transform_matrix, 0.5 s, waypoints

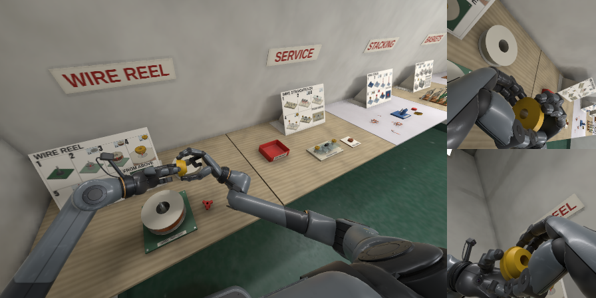R 494 14 269, -1 100 1, 71 0 70, 53, tips 17 9 124, 26 79 125, 6 78 125, -13 42 57. L 493 34 266, 0 -100 0, -71 0 70, 50, tips 17 -11 124, 26 -78 125, 6 -77 124, -13 -41 58. Base. Camera 130 -24 656, 71 -21 -67, -28 -96 0
right matrix: -0.702 0.712 -0.010 0.494 -0.015 0.000 1.000 0.014 0.712 0.702 0.011 0.269; gripper: 0.053; thumb: 0.017 0.009 0.124; index: 0.026 0.079 0.125; middle: 0.006 0.078 0.125; ring: -0.013 0.042 0.057
left matrix: 0.703 -0.711 -0.005 0.493 -0.006 0.001 -1.000 0.034 0.711 0.703 -0.004 0.266; gripper: 0.050; thumb: 0.017 -0.011 0.124; index: 0.026 -0.078 0.125; middle: 0.006 -0.077 0.124; ring: -0.013 -0.041 0.058
base: 0.000 0.000 0.000

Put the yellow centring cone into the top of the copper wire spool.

right matrix: -0.702 0.712 -0.011 0.494 -0.015 0.000 1.000 0.014 0.712 0.702 0.010 0.269; gripper: 0.072; thumb: 0.017 0.002 0.124; index: 0.028 0.091 0.125; middle: 0.006 0.091 0.124; ring: -0.014 0.041 0.062
left matrix: 0.709 -0.705 -0.005 0.493 -0.008 0.000 -1.000 0.034 0.705 0.709 -0.006 0.267; gripper: 0.036; thumb: 0.018 -0.028 0.122; index: 0.025 -0.070 0.124; middle: 0.006 -0.069 0.122
